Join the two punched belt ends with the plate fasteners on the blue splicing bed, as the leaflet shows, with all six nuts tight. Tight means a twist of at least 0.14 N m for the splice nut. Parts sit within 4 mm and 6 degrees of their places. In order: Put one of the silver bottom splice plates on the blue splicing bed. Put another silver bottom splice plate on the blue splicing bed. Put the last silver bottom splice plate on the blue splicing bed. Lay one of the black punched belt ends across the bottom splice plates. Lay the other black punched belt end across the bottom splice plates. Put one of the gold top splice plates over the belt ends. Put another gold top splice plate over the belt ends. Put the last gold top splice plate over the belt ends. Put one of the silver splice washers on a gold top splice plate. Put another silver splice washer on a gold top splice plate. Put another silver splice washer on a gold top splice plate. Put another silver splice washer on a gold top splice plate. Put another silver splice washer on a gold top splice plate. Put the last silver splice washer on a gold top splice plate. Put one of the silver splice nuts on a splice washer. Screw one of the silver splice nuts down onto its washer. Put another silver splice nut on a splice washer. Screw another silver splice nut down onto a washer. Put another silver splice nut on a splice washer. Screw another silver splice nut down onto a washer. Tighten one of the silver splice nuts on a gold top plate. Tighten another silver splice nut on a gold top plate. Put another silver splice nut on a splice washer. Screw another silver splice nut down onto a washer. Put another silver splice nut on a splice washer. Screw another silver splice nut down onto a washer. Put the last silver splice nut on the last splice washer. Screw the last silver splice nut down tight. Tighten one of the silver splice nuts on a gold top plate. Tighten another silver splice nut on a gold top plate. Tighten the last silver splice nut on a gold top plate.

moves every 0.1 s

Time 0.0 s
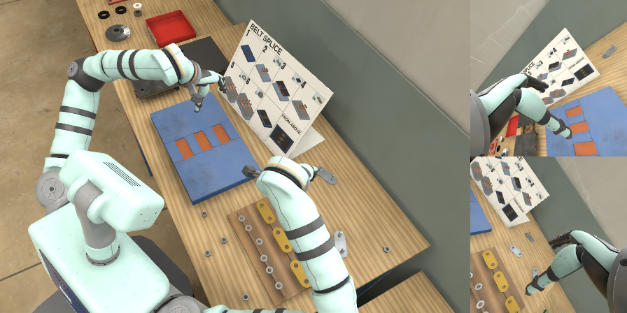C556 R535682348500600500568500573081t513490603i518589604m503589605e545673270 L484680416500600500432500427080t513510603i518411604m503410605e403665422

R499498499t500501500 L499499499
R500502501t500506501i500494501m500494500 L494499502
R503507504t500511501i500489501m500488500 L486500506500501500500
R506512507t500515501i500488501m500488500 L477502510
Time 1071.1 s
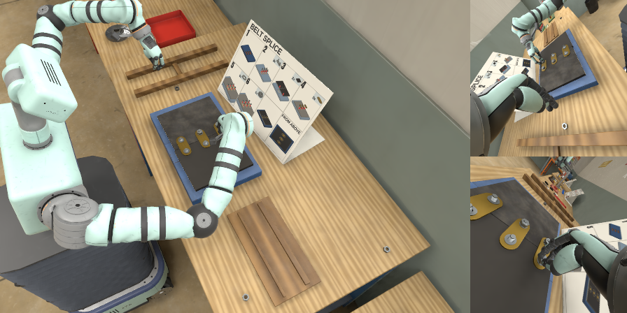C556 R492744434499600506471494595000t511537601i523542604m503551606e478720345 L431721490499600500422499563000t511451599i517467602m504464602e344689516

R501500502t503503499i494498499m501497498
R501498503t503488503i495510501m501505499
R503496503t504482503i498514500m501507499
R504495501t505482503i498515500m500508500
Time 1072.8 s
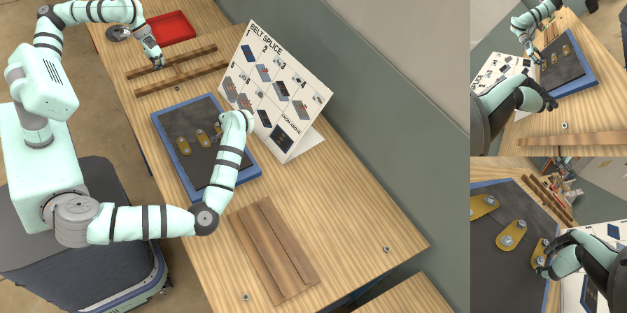C556 R492743435499600505471494596029t513519604i517560605m504560605e478719346 L431721491499600500422499563000t511451599i517467602m504464602e344689516

R493493510
R491497514502501501500
R489498517
R489499516502501500500
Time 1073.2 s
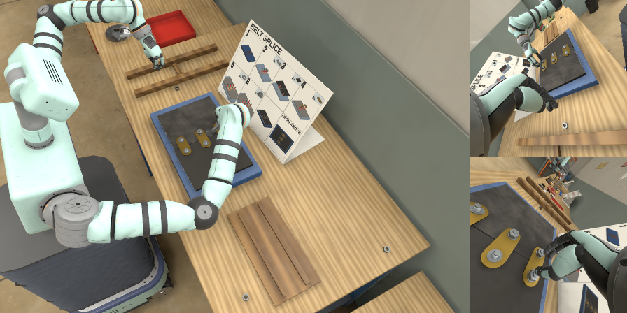C556 R488741442498600507472492596029t513519604i517560605m504560605e477719350 L431721491499600500422499563000t511451599i517467602m504464602e344689516

R491503512
R494507507
R497508503
R499506500
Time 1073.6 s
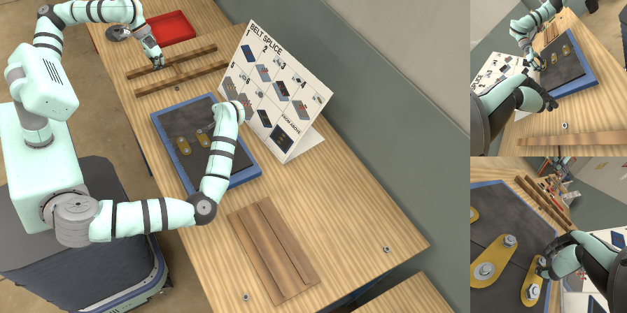C556 R486744446498600509472491596029t513519604i517560605m504560605e476721353 L431721491499600500422499563000t511451599i517467602m504464602e344689516

hold
hold
R499501498500497500500
R498502498501494500500
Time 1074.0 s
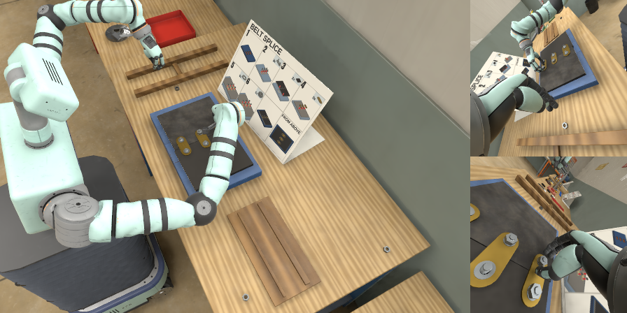C556 R486744446498600509471491595028t513519604i517560605m504560605e476721354 L431721491499600500422499563000t511451599i517467602m504464602e344689516

R499504499
R500506499500498501500
hold
R500506499500500500500
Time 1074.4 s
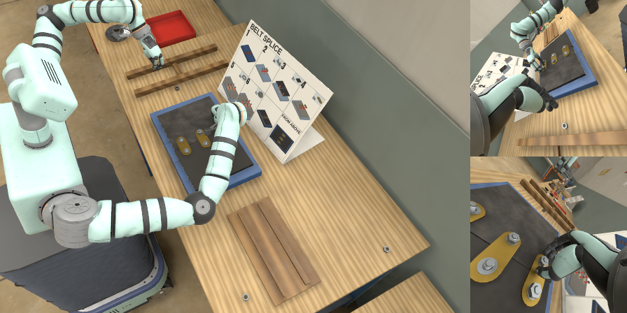C556 R486744446497600509467491594027t512520604i517560605m504560605e476721354 L431721490499600500422499563000t511451599i517467602m504464602e344689516

hold
Rt501498501
Rt501500501i500498500m500498500
Rt500502501i500496500m500495500
Rt500503500
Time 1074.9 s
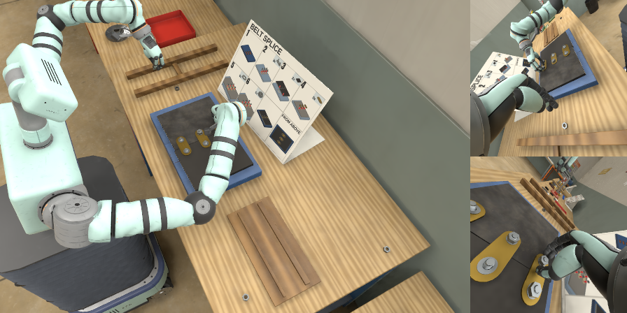C556 R486745446498600508467491594025t513521604i517558605m504558605e476721354 L431721490499600500422499563000t511451599i517467602m504464602e344689516

Rt500503500i500496500m500495500
Rt500504500i500498500m500495500
Ri500501500m499500500
Rm500501500
Rt500505500
hold
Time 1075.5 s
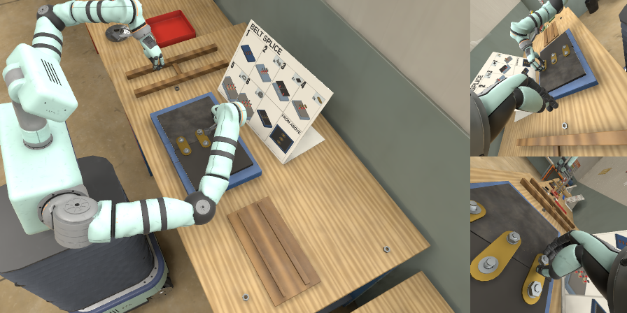C556 R486744446498600508467491594022t513522604i517558605m504556606e476721354 L431721490499600500422499563000t511451599i517467602m504464602e344689516

Rt500505500
Rt500505500
Rt500506500
hold
Rt500507499
Rt500508499
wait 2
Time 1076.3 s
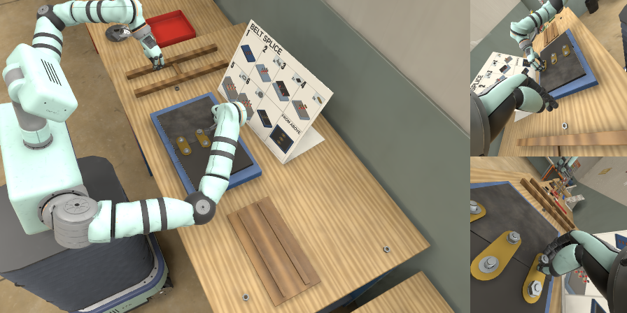C556 R486744446498600508467491594019t513526605i517558605m504557606e476721354 L431721490499600500422499563000t511451599i517467602m503463602e344689516

Rt500506499
Rt500506500
hold
Rt500506500
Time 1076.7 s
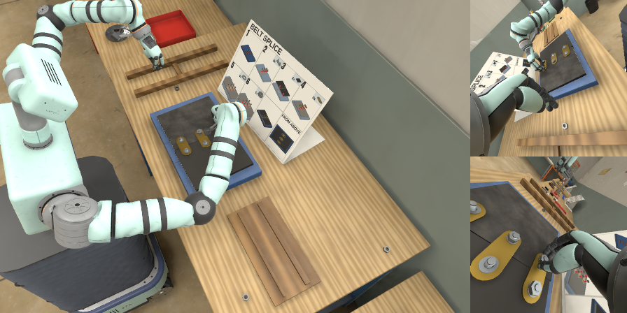C556 R486744446498600509467491594015t513530605i517558605m504557606e476721354 L431721490499600500422499563000t511451599i517467602m504463602e344689516

Rt500505498i500498499m500498499
Rt501512495i500493498m500495498
Rt502518492i500489497m500493497
Rt502519492i500488497m500493498
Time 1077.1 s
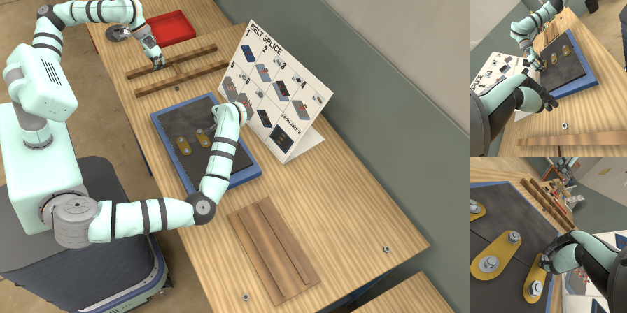C556 R486745446497600509467491594011t513532604i518556605m504555605e476721354 L431721490499600500422499563000t510450598i517465602m503462602e344689516

hold
Rm500493498
hold
hold
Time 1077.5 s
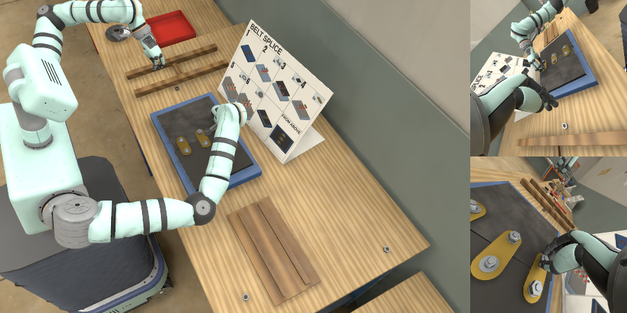C556 R486745446497600509467491594011t513532604i519555605m503555605e476721354 L431721490499600500422499563000t510449598i517466602m503462602e344689516

R499505501500508500500
R499504501500515500500
R499504501501518501500
R499504501501519501500
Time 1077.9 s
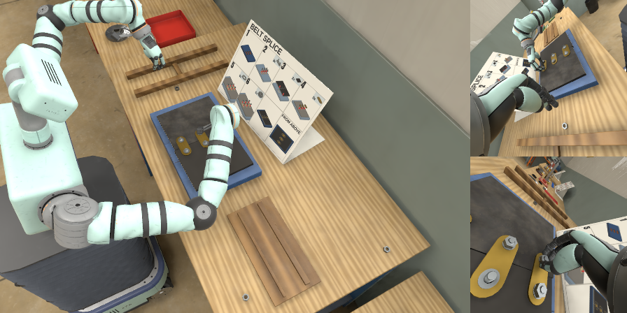C556 R485745446499600509488491599010t510532604i519555605m503554605e477722351 L431721490499600500422499563000t510449598i517466602m502461602e344689516

R499504501500518500500
R500504501500518500500t506518493
R500504501500519500500
R500504501501519500500
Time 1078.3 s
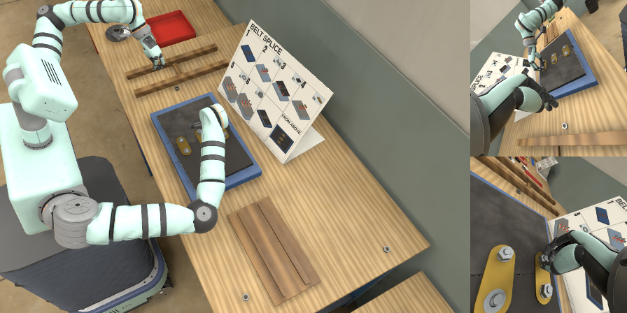C556 R485745446502600509516491598009t509533604i519555605m503552604e477720348 L431721490499600500422499563000t510450598i517466602m503462602e344689516

R499504501501518500500t508517493i498490497m501497499
R499504501500517500500
R500504501500511501500
Rt511517494
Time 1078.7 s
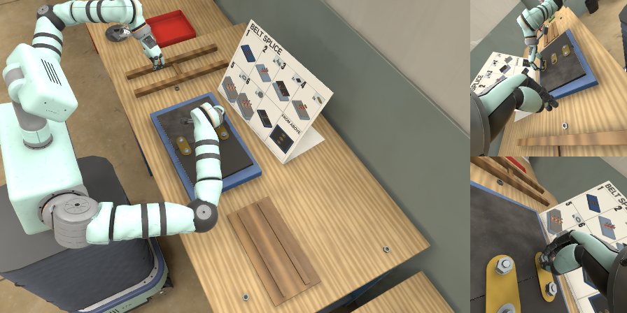C556 R485745446504600509535490593008t508533603i518555605m504552605e478719348 L431721490499600500422499563000t510450598i517466602m503462602e344689516

hold
hold
hold
Rt508510497i499494498m500498499
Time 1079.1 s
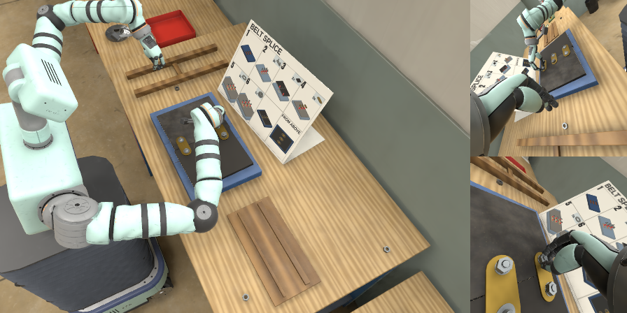C556 R485745446504600509535490593008t508533604i518555605m504553605e478719348 L431721490499600500422499563000t510450598i517466602m503462602e344689516

Rt501502500i500499500m500499500
Rt500499500i500501500m500501500
Rt500498500i500502500m500502500
Rt501498500i500502500m500503500
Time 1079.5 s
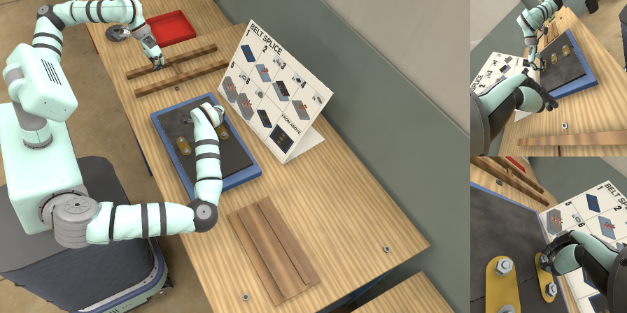C556 R485745446503600509535490593011t507532603i518556605m504554605e478719348 L431721490499600500422499563000t511451599i517467602m503463602e344689516

Rt501497500i500503500m500503500 Lt503500500
Rt502488500i500506500m500506500
Rt504485501m500504500
Rt506483501i500502500
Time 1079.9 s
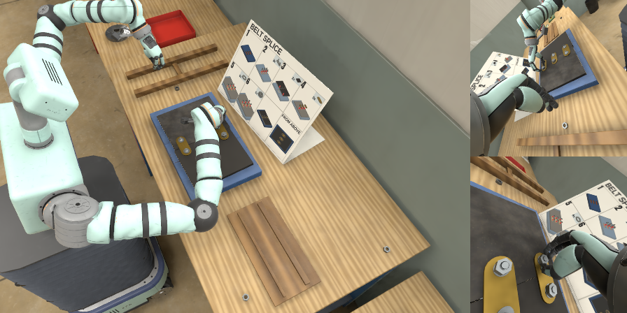C556 R486745447503600509535490593020t508528602i518562605m504559605e478720348 L431721491499600500422499563000t511451599i517467602m503463602e344689516

Rt507483502i500499500
R498503498t508483503i499497501
Rt507484503
Ri500499500
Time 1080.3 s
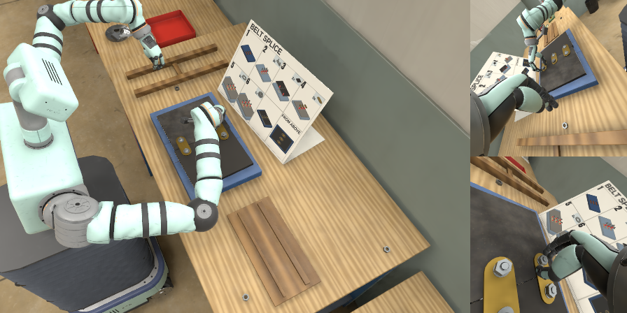C556 R485745446503600509535490593027t514520603i518560606m504559605e478719349 L431721491499600500422499563000t511450599i517467602m503463602e344689516

Rt504487502
hold
Rt503488502
hold
R499504498t502489502
R499503498500498500500
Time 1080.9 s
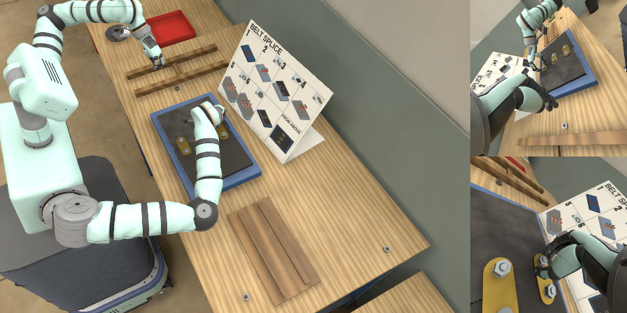C556 R485744447503600509535491593029t514518604i518560605m504559605e478719349 L431721491499600500422499563000t511450598i517467602m503463602e344689516

R499501497500494500500
R500500497501489500500t501490501
R500499498501485500500t499496500
R500497499501484500500t497507499
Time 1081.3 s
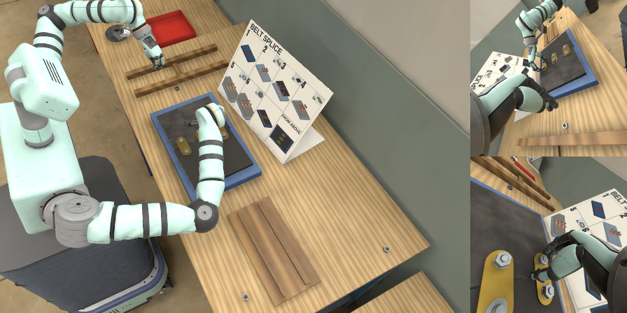C556 R486745446502600509520491598038t516509606i518560605m504559605e478720348 L431721491499600500422499563000t512451599i517467602m504463602e344689516

R499498499501484500500t497510499
R499499499500484500500t497511498
R501500499500484500500t496512498
R502500499500483500500t494513498
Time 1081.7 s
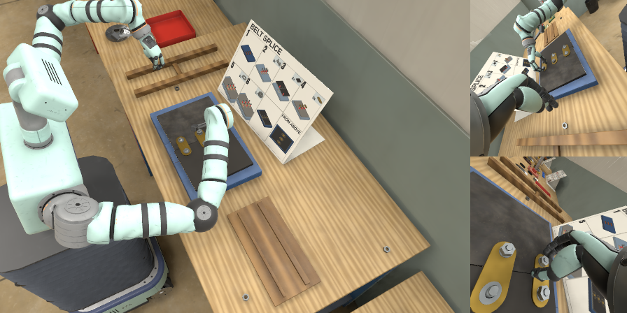C556 R485744446499600509495491599035t518512605i518560605m504559605e477720349 L431721490499600500422499563000t511450598i517466602m503463602e344689516

R502500500500483500500t492513498
R502499500500484499500t490513498
R502499500500486499500t489513498
R503499501501492500500t488513497
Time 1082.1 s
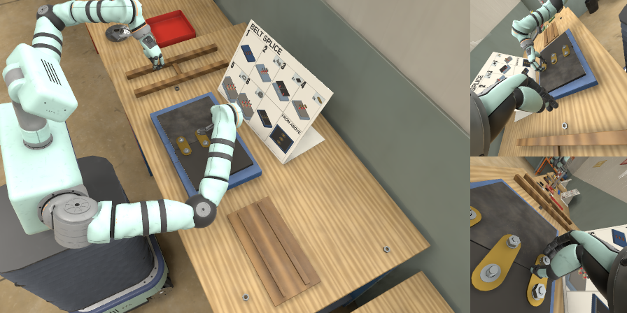C556 R485745445497600509473491596032t522516605i518560605m504559605e477721352 L431721490499600500422499563000t511451599i517467602m503463602e344689516

R503499501t486513497
Rt484514497
Rt483514497
Rt481514496
Rt480514496
Rt479515495
Rt478515495
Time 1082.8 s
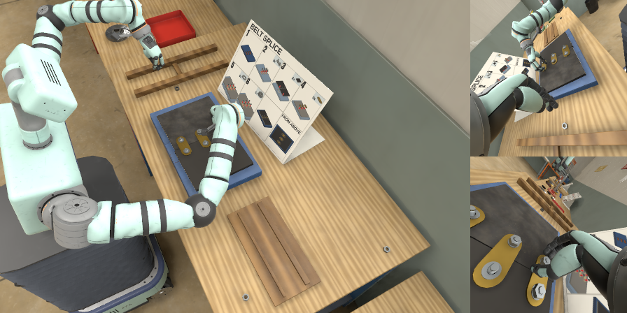C556 R485745445496600509471490595030t522517605i518560605m504559605e476721353 L431721490499600500422499563000t511451599i517467602m504463602e344689516

Rt477516494
R504497502500499499500t476516494
R505496502
R505495502t475517493
R505494502
Rt487508496
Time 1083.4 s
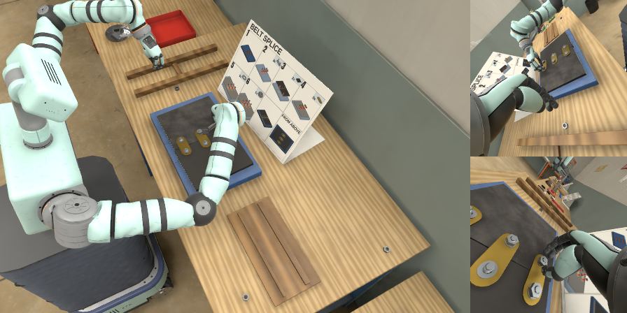C556 R486744446497600509471490595017t500530600i518560605m504559605e477720353 L431721491499600500422499563000t511451599i517467602m504463602e344689516

Rt507492503
R497497497500500499500t514488505
Rt511490504
Rt507494502
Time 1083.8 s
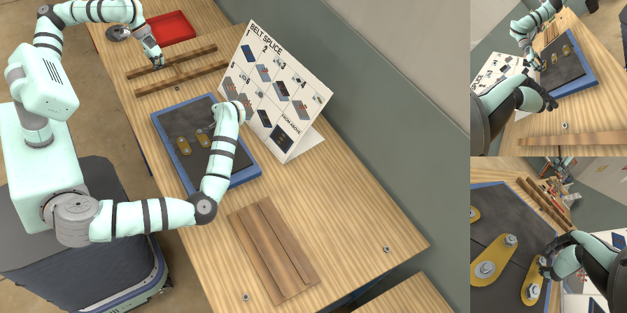C556 R486743446498600509470491595025t509522603i518560605m504559605e477720353 L431721491499600500422499563000t511451599i517467602m504463602e344689516

hold
R499499499500501500500
R497500499499504500500
R497501498499506500500
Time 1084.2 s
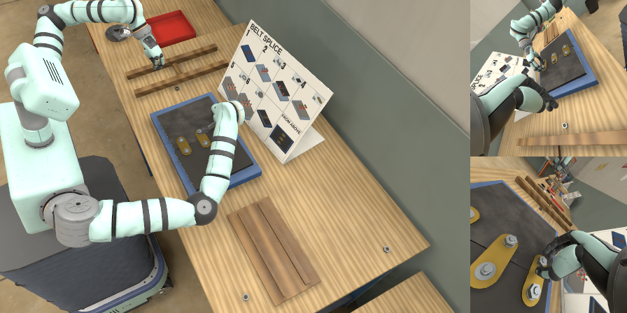C556 R486744446498600509472491596028t512519604i518560605m504559605e477720353 L431721491499600500422499563000t511451599i517467602m504463602e344689516

R498501498
R499502499
R499501499499500500500
hold
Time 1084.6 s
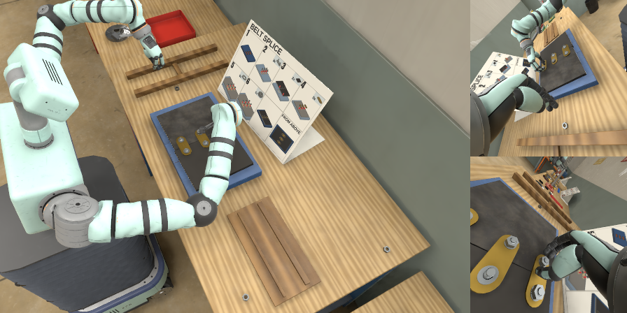C556 R485744446498600507476492597028t512519604i518560605m504559605e477720352 L431721490499600500422499563000t511451599i517467602m503463602e344689516

hold
Rt501504500i500496500m500497500
Rt501505500m500496500
Ri500496500
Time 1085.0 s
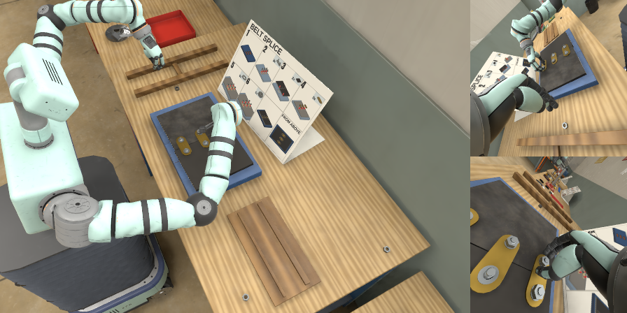C556 R485745446498600507476493597024t512521604i518557605m504557605e477720352 L431721491499600500422499563000t511451599i517467602m504463602e344689516

Rt500504500i500496500m500496500
Rt500504500i500496500m499496500
Ri500496500m499501500
Rt500504500i500495500
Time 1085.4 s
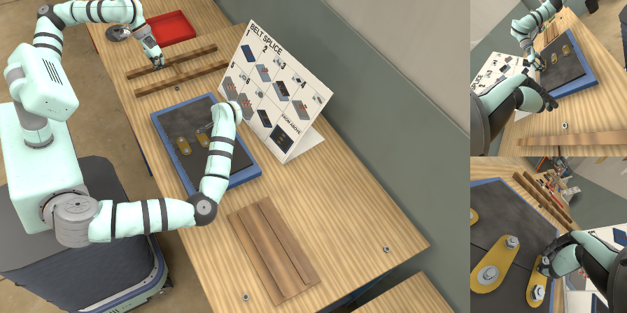C556 R485745446498600507476493597017t513524604i518553605m503555605e477720353 L431721491499600500422499563000t511451599i517467602m504463602e344689516

Rt500504500i500495500
Rt500504500i499500500
Rt500504500
Rt500504500
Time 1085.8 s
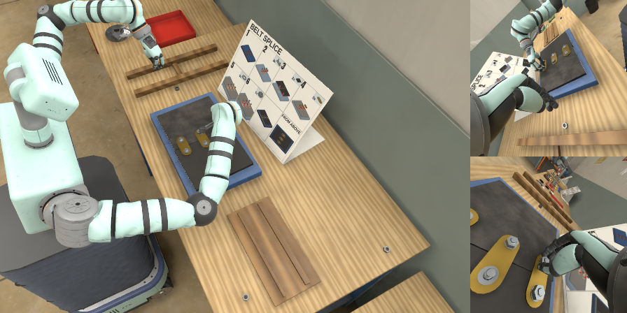C556 R485745446498600507476493597014t512528605i517553606m503557605e477720352 L431721491499600500422499563000t511451599i517467602m504463602e344689516

Rt500505500
Rt501505499i500495499m501499500
Rt501511496i500490497m501496499
Rt502517493i500486495m500494498
Rt502517493i499487495m500495498
Rt502518492i499487495m500495498
Rt502517493
hold
R500499500501501500500
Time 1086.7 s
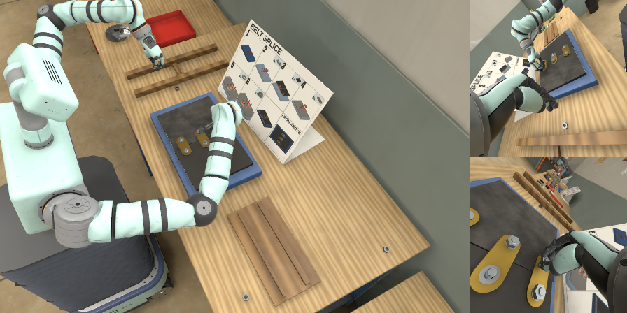C556 R485745446498600507476493597009t513531604i518549605m503555604e477720352 L431721491499600500422499563000t511451599i517467602m504463602e344689516

R500499500501504500500
R500499500500506500500
R500499500500507500500
R500499500500507499500
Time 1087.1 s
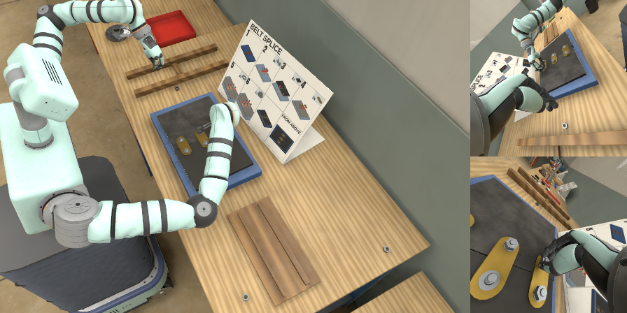C556 R485745446499600507484493598009t512530604i519548605m503555604e477720351 L431721490499600500422499563000t511451599i517467602m504463602e344689516

R500500500500507500500
R500500500501507500500
R500500500501507500500t504518493i498490496
R500500500500507500500
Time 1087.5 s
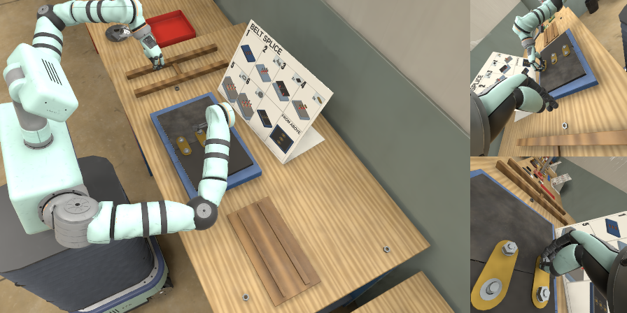C556 R484745446500600508494492600009t511530604i518548605m504555604e477720350 L431721490499600500422499563000t511451599i517467602m504463602e344689516

R501500500500505500500
R501500500500504500500
R501500499500504500500
R501500499500504500500t507518493m500494498
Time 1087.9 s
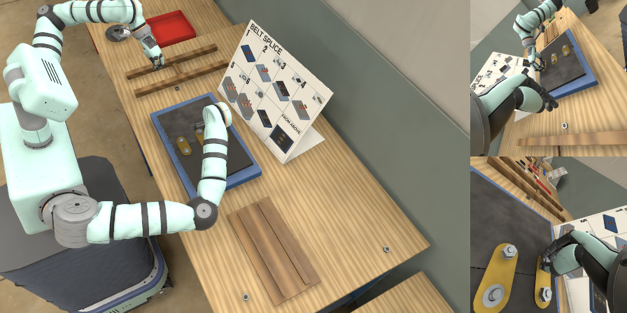C556 R484745446500600507500493600009t510530604i517548605m504555604e478719349 L431721490499600500422499563000t510450598i517466602m503463602e344689516

R502500499501504500500
R502500499501504500500
R501500499500504500500
R501500499500504500500
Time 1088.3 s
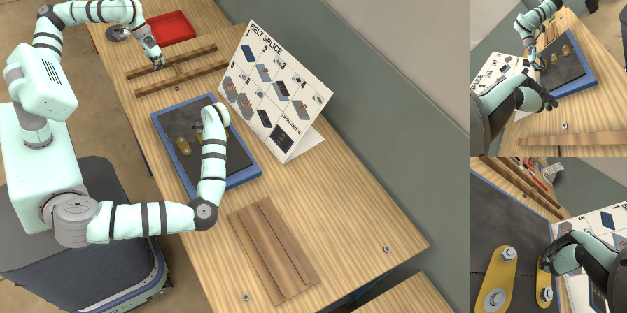C556 R484745446500600508506492600009t511530604i517548605m503555604e478719349 L431721491499600500422499563000t510450598i517465602m503462602e344689516

R502500499500504499500
R501500499500504499500
R501500499500504500500
R501500499500504500500
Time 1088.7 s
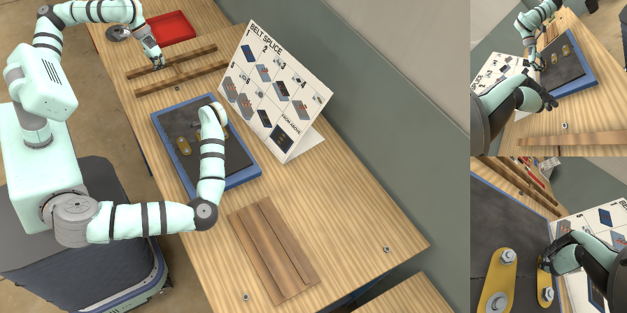C556 R484745446501600507511493599009t511530604i517548605m503555604e478719349 L431721491499600500422499563000t510450598i517466602m503462602e344689516

R501500499500504500500
R501500499500504500500
R501500499500504500500
R502500499501504500500t507519493
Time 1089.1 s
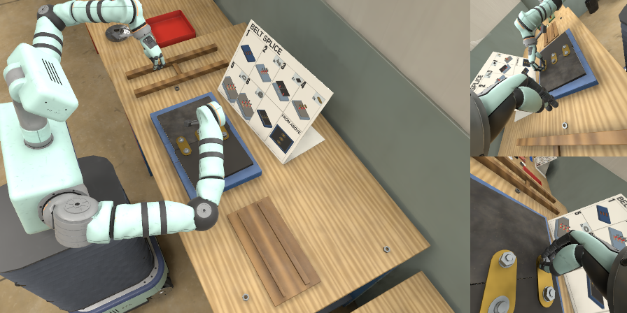C556 R484745446501600507517493598009t511530604i517548605m503555604e478718349 L431721491499600500422499563000t510450598i517466602m503462602e344689516

R502500498501504500500
R501500498500504500500
R502500499500504500500
R502500499500504500500
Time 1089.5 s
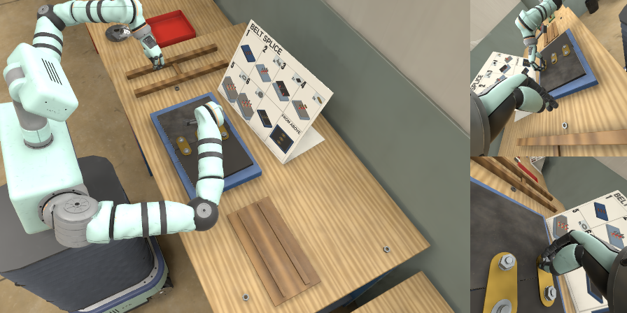C556 R484745446502600507522492597009t511530604i517548605m503555605e478718348 L431721491499600500422499563000t512451599i517467602m504463602e344689516

R501500498500504499500
R501500498500504500500
R502500498500504500500
R501500498500504500500
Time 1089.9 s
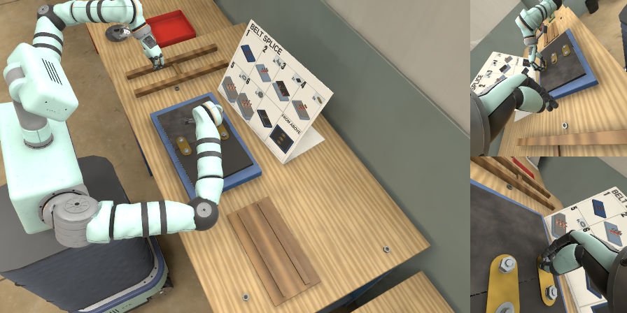C556 R484745446502600507527492596009t511530604i517548605m503555605e478718348 L431721491499600500422499563000t512451599i517467602m504463602e344689516

R501500499500504500500
R502500499500504500500
hold
hold
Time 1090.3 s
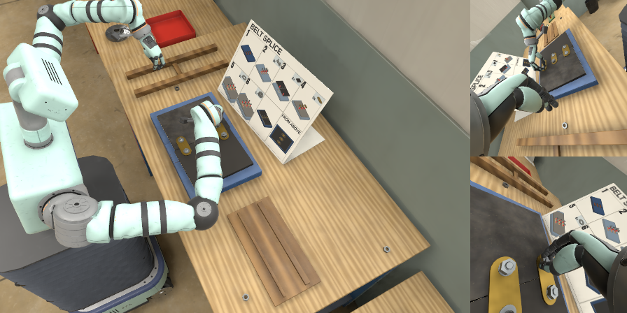C556 R484745446502600507531493595009t511531604i517548605m503556605e478717349 L431721491499600500422499563000t510450598i517466602m503462602e344689516

hold
hold
Rt508518492i500490496
hold
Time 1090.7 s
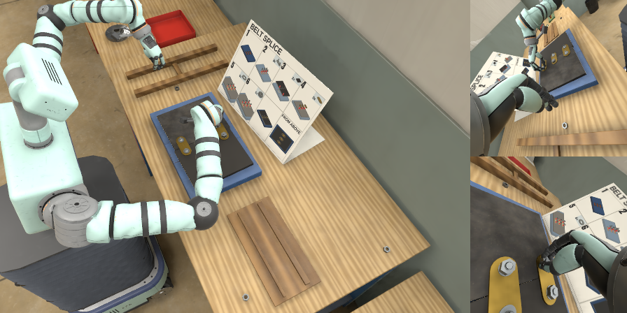C556 R484745447502600507531493595009t512531604i517548605m503555605e478717349 L431721491499600500422499563000t510450598i517465602m503462602e344689516

hold
hold
hold
Rt498505498i499495498m500496499
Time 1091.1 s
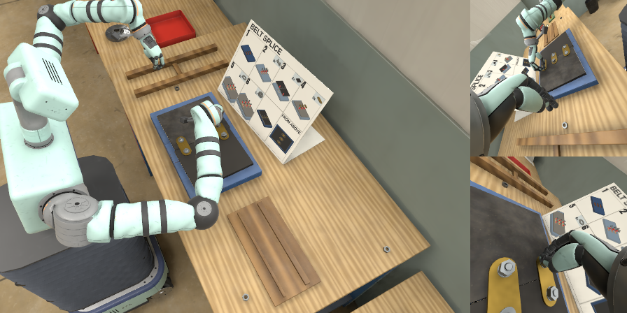C556 R484745447502600507531493595000t521543599i518546604m503553604e478718349 L431721491499600500422499563000t511451599i517467602m503463603e344689516

Rt496492503i500501500m500501500
Rt496489504i501503501m500503501
Rt496488504i501503501m500504501
Rt496488504i500503500m500503500
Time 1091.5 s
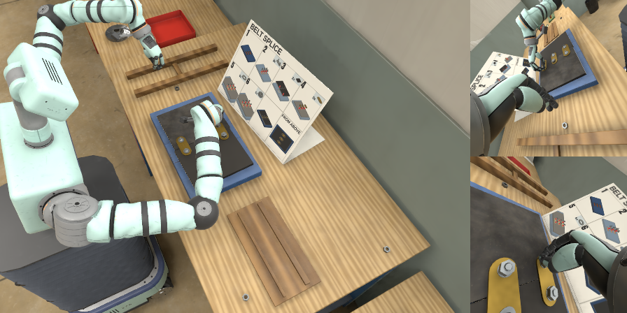C556 R484745447502600507531493595003t520537601i519549605m503556605e478717349 L431721491499600500422499563000t512451599i517467602m504463602e344689516

Rt497492502i500503500m500503500
Rt496489501i500508500m500506500
Rt495487501i499509500m500504500
Rt493486501i499509500m500501500
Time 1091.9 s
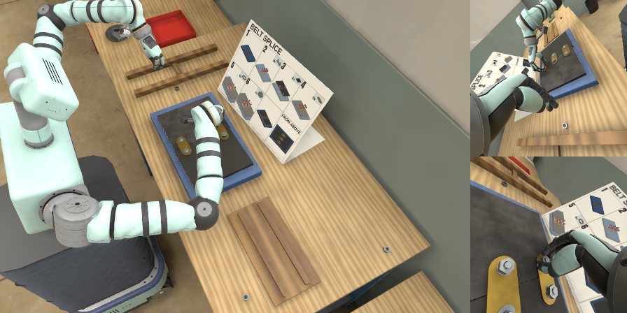C556 R485745446502600507531493595021t516526603i519556605m503561605e478717349 L431721491499600500422499563000t512451599i517467602m504463602e344689516

Rt494488501i499503500m500498500
Rt495491501
Rt497493501
Ri500499500m500499500
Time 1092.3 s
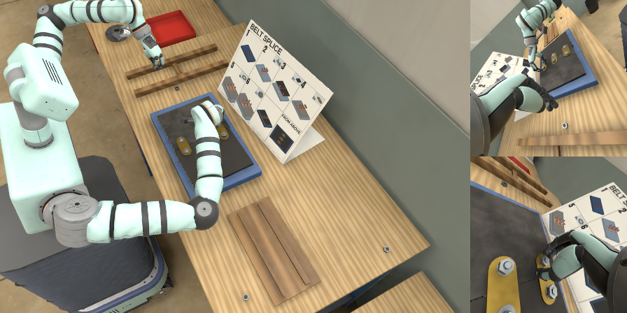C556 R485745446502600507531493595032t510515604i518559605m503559605e478717349 L431721491499600500422499563000t511451599i517467602m504463602e344689516

Rt501501500
Rt502504500
Rt502506500
Rt502506500
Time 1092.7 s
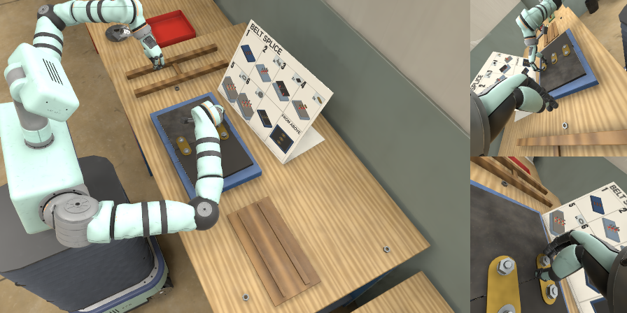C556 R485745446502600507531493595030t511516605i518559605m503559605e478717349 L431721491499600500422499563000t511451599i517467602m504463602e344689516

Rt502505500
hold
R500499499501498500500t501504499
R500498499501491500500
